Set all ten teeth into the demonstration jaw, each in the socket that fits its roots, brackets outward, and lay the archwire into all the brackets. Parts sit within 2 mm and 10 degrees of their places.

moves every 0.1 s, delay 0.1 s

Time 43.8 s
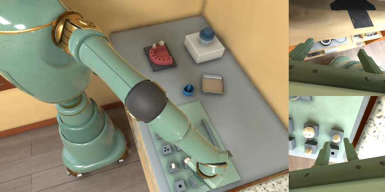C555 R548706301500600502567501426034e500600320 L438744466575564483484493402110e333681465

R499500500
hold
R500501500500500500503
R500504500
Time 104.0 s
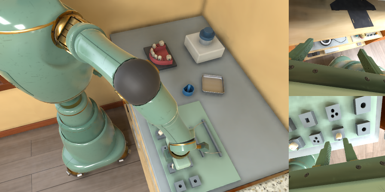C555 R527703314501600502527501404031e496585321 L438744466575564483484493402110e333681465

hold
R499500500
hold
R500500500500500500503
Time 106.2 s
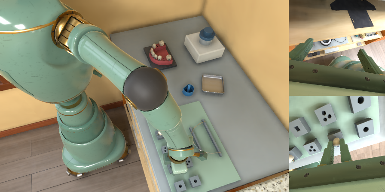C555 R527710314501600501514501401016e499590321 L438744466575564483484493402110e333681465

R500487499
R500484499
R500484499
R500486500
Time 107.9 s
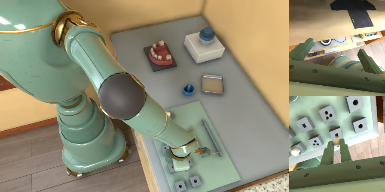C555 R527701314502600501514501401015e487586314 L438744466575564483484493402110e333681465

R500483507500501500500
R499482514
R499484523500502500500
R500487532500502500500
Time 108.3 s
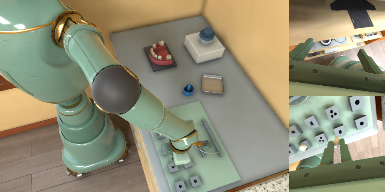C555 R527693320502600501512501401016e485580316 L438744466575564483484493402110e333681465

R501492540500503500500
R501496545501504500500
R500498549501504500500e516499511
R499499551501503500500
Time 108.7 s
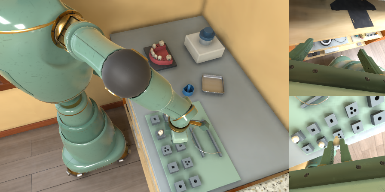C555 R527691339502600501507501400016e492576322 L438745466575564483484493402110e333681465

R500500550500504500500
R501500550500504500500
R502499549500504500500
R502498548501504500500
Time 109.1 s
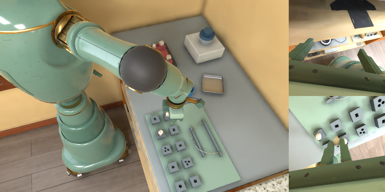C555 R527691360502600500501500400016e500580326 L438745466575564483484493402110e333681465

R501498549501504500500e517524505
R501498549500504500500
R499499549500504500500
R497500549501504500500
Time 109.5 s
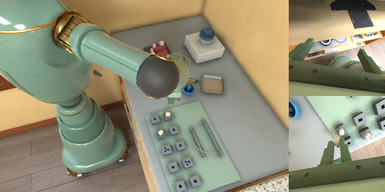C555 R526690382502600500495500400016e508592329 L438744466575564483484493402110e333681465

R496500548501504500500
R495500548500504500500
R493500549500504500500
R492501549500504499500
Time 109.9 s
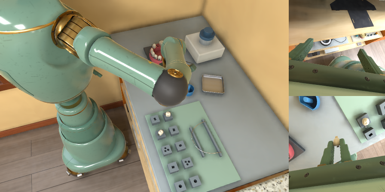C555 R524690403501600501489501401016e516613337 L438745466575564483484493402110e333681465

R491501549500503499500
R490500549500503500500e511543540
R490500549500504500500
R490501550500504499500
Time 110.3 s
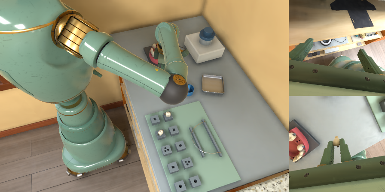C555 R519690424501600500484500401015e520633354 L438744466575564483484493402110e333681465

R490501549501504499500
R490500548501504500500
R491499548501504500500
R492499549500503499500
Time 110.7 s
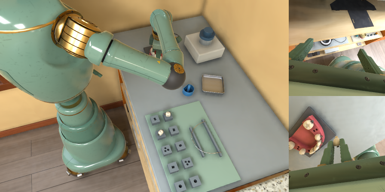C555 R515691445501600500478501403015e522642376 L438744466575564483484493402110e333681465

R493501550500503499500
R493503548501504500500
R492504543501504500500
R492506536
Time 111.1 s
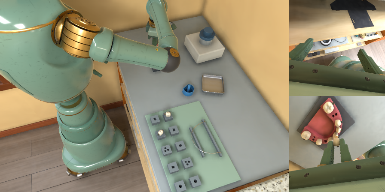C555 R511692466502600500472500404015e519644397 L438745466575564483484493402110e333681465

R494510528501502500500e488510526
R497514519
R499517509
R500516502
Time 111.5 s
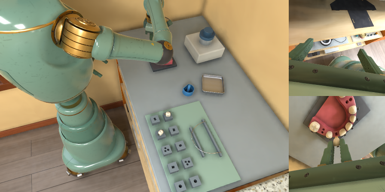C555 R509697475502600500471500404015e514648405 L438745466575564483484493402110e333681465

R500512499
R500506499
hold
R500501500
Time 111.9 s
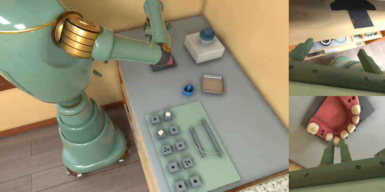C555 R509701475502600500471501404015e513650405 L438745466575564483484493402110e333681465

hold
hold
R499501500
R499503500
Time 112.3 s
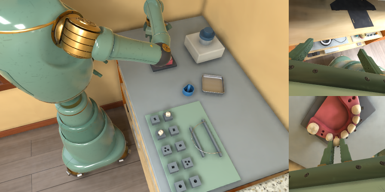C555 R509701475502600500471501404015e513650405 L438745466575564483484493402110e333681465

R499505499
R499505499
R499505500
R499504500
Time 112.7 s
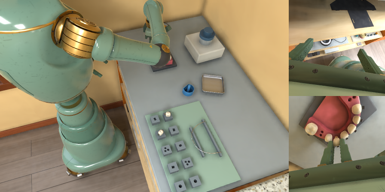C555 R509704475502600500471501404015e512651405 L438745466575564483484493402110e333681465

R499503500
R500503499
hold
R500500500
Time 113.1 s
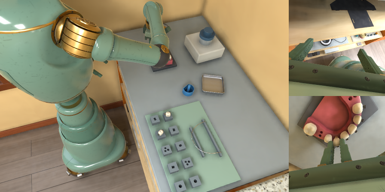C555 R509705475502600500471501404015e512651405 L438745466575564483484493402110e333681465

hold
hold
R500500500500500499514
R500500500500500500506
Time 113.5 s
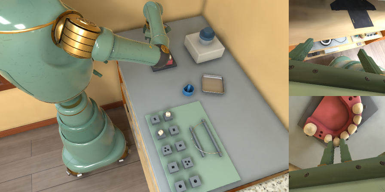C555 R509705476502600501471501404025e512651405 L438744466575564483484493402110e333681465

hold
R500500499
hold
hold
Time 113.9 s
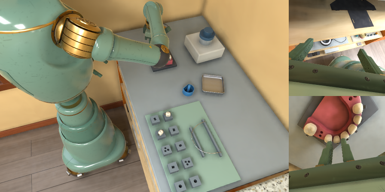C555 R509705475502600500471501404022e512651405 L438745466575564483484493402110e333681465

hold
R500494499
R500489497500500499504
R502486489500498500500
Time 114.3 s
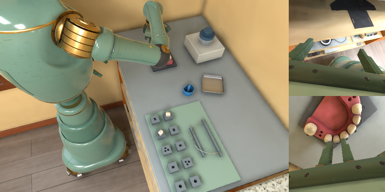C555 R509703475502600500471501404026e513650404 L438745466575564483484493402110e333681465

R503487479500495500500
R506490469500493500500
R508494461500491500500
R509497455500490501500
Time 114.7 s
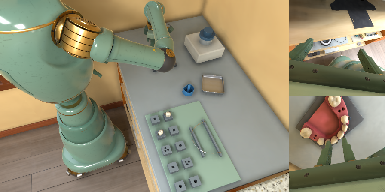C555 R512698462503600501481502402026e518648392 L438745466575564483484493402110e333681465

R509499451499489501505e506495452
R509499450499489500500
R509499451499489500500
R508499451499489501500
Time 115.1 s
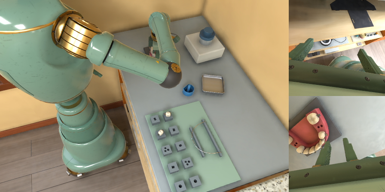C555 R516698441503600501497501400031e520644371 L438744466575564483484493402110e333681465

R507499450500489501500
R508498449500489500500
R509498449499489500505
R509498450499489500500
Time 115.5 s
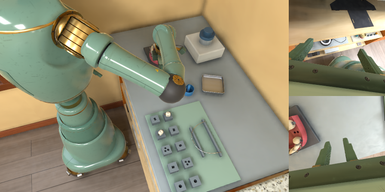C555 R521697420502600502514501401035e519632350 L438744466575564483484493402110e333681465

R510499450500489500500
R509499449500489501500
R506499450499489501500
R502500451499489500500
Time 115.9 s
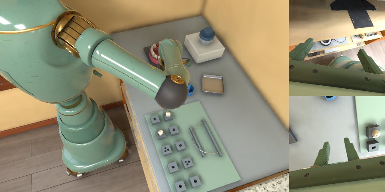C555 R525697398502600502530501405036e515611335 L438744466575564483484493402110e333681465

R497500451500490500503
R494500450500490500500
R491502451500489500496
R488502451500489500500
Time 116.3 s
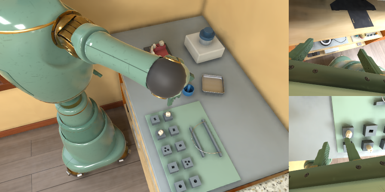C555 R523697377502600502545501411032e509590331 L438744466575564483484493402110e333681465

R486502451500489501500
R487503454500490501500
R488504458500491500500
R490508467499492500500
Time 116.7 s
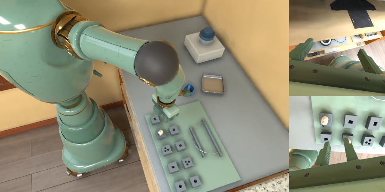C555 R518699357501600503558502419033e504579331 L438744466575564483484493402110e333681465

R493511476499494500500
R497513487
R499512496
R500507500
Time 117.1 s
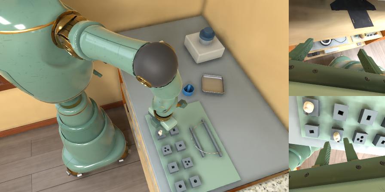C555 R517704350501600502563501422033e505582330 L438744466575564483484493402110e333681465

hold
hold
R500504501500499500503
R501509501500498500495
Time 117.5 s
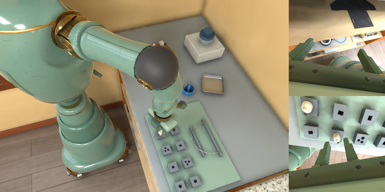C555 R517705350501600502563501422036e505584330 L438744466575564483484493402110e333681465

R501512501500498500500
R501512501500498500500
R501509501500498500500
R500506500
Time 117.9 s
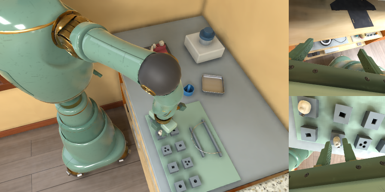C555 R517710351501600502565501424028e507588329 L438744466575564483484493402110e333681465

hold
R500500500500500500503
R500499500500500500503
R500500500500500500469
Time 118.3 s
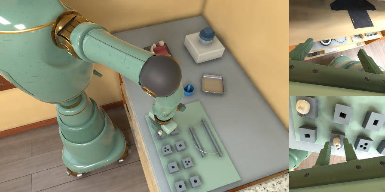C555 R517711351500600502565501424031e507589329 L438744466575564483484493402110e333681465

R500500500
hold
hold
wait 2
R500496500
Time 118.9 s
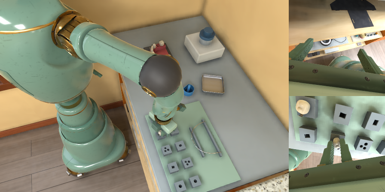C555 R517711351500600502565501424017e507589329 L438744466575564483484493402110e333681465

R500491500
R500487500
R500485500e494486499
R500484500
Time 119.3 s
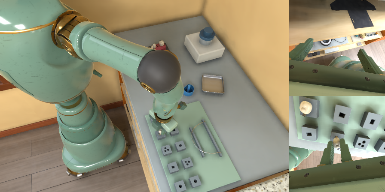C555 R517706351501600502566501424016e506584329 L438745466575564483484493402110e333681465

R500486500
R499492501
hold
hold
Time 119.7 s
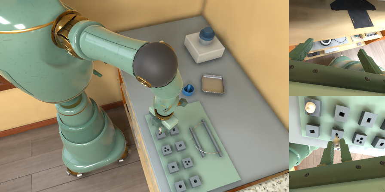C555 R517702351500600502566501424017e504581330 L438745466575564483484493402110e333681465

hold
R500495500
R501489502500499500500
R501484505
R502481511500498500500
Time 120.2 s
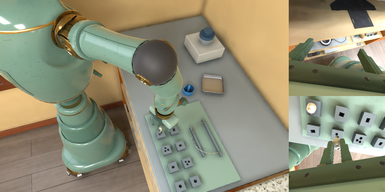C555 R518699351500600502566501425017e503577331 L438744466575564483484493402110e333681465

R505482519500495500500
R508485527500493500500
R510489534500492500500
R510493540500491500500
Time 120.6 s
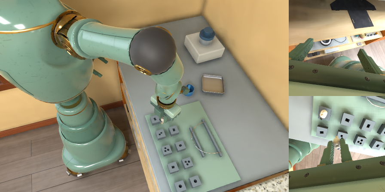C555 R520692361501600502572501430017e504574334 L438744466575564483484493402110e333681465

R510496544501490500500
R511497546501489500500
R511497548500489500500
R509498548500489500500e516543500
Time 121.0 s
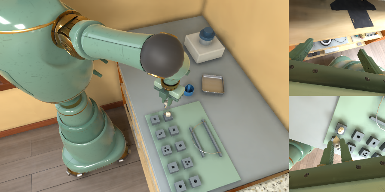C555 R525690381500600502582501443017e511585335 L438744466575564483484493402110e333681465

R507499548501488500500
R506499549501488499500
R504500548500489499500
R503501549500490499500e503592522
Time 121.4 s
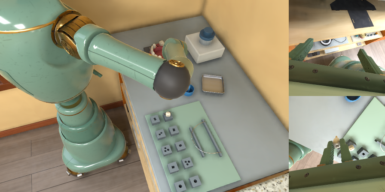C555 R527690402499600502591502458017e515615336 L438744466575564483484493402110e333681465

R501502551500489499500
R500502553500488499500
R500502552500488499500
R499502551500488499500
